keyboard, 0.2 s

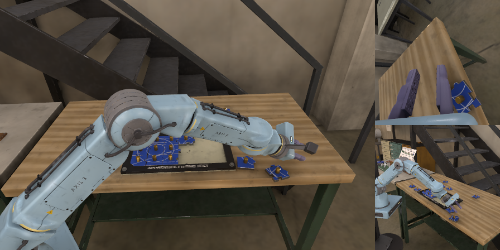R 319 490 549, 82 54 17, -16 52 -84, 28. Base. Camera 594, -2 56 83, 100 3 0

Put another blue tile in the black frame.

> a8 r1 w2 k5 e2 j2
